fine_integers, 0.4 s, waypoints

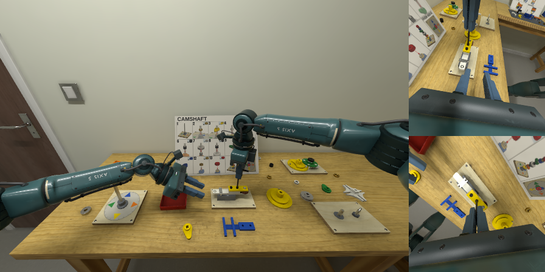R 501 -134 955, -2 -2 -100, 89 -46 -1, 4. L 457 8 925, 0 -85 -53, -100 0 0, 30. Base. Camera 121 -1 1313, 89 -1 -46, -1 -100 0
50124,-13393,95498,26810,16290,-487,438,45708,839,92484,16055,-16099,8920,2958,0,0,0

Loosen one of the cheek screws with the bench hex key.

50114,-13466,95393,27174,15768,-428,45,45721,836,92462,16056,-16098,8917,2958,-22,3,-1
